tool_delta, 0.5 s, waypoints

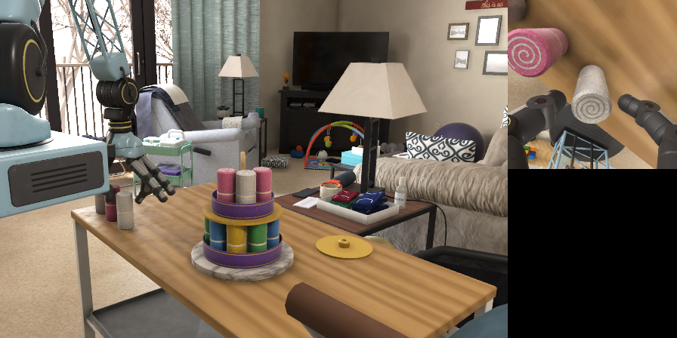R -348 379 1208, 0 100 0, 99 0 -16, 60, tips 0 -43 175, 30 121 160, 0 40 178, -30 121 160. Camera 473, 0 24 97, 100 -1 0

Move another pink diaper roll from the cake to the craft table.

R500500475500500499501t500499500i500503497m500500500r500503497
